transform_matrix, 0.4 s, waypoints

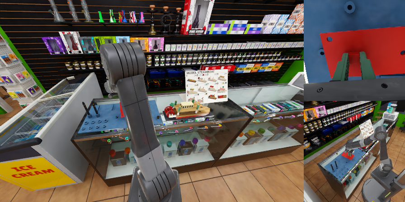R 492 240 71, 6 2 -100, 93 36 6, 19. Head 4 36. Camera -81 8 579, 81 6 -59, 7 -100 0
matrix: -0.364 0.930 0.057 0.492 0.931 0.363 0.022 0.240 -0.001 0.061 -0.998 0.071; gripper: 0.019
head: 0.069 0.628

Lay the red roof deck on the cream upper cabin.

matrix: -0.518 0.854 0.043 0.495 0.855 0.517 0.029 0.209 0.002 0.052 -0.999 0.122; gripper: 0.009
head: 0.071 0.628
